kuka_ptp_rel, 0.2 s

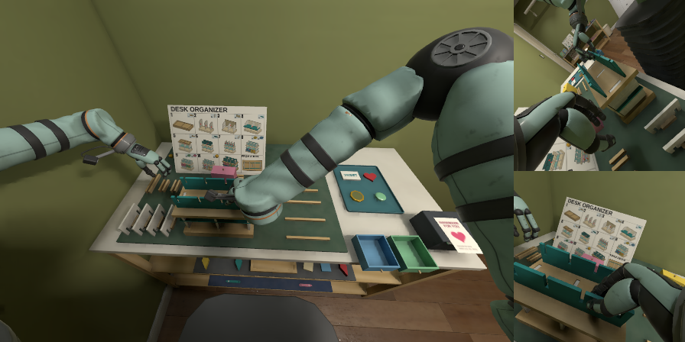R joints 119 25 -110 120 -155 64 -35, 387 96 1001, -1 49 -87, 99 -10 -7, 1, tips 13 30 105, 18 43 106, 3 46 105. L joints 75 80 -82 81 -65 80 71, 481 343 992, 0 0 -100, 0 100 0, 26, tips 13 -20 104, 18 -58 105, 3 -58 105. Torso joints 287. Base. Camera 119 5 1415, 68 3 -73, 4 -100 0

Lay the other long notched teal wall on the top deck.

R: GRIP(0.0)
R: SET_thumb({thumb_x -2.4, thumb_y -19.8, thumb_z 7.0})
R: SET_index({index_x 1.6, index_y 15.8, index_z 6.9})
R: SET_middle({middle_x -0.4, middle_y 5.1, middle_z 2.1})
